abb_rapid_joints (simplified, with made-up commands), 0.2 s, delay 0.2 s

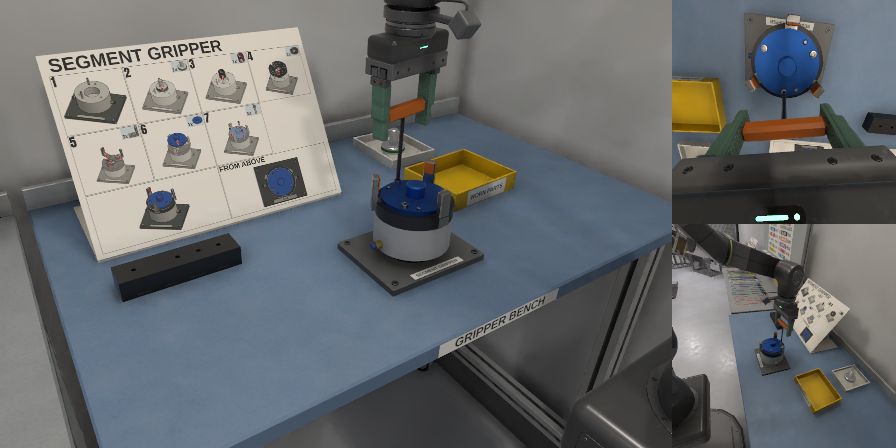R joints -21 25 84 0 71 -170, 513 106 195, 0 0 -100, -18 98 0, 79. Torso joints 438. Base. Camera -38 579 459, 72 -48 -51, -55 -84 1
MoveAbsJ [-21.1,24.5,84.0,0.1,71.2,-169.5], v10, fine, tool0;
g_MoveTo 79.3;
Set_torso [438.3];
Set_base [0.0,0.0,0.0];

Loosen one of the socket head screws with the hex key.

MoveAbsJ [-21.1,24.3,83.2,0.1,72.2,-162.5], v40, fine, tool0;
g_MoveTo 69.5;
Set_base [-0.2,-0.2,0.0];
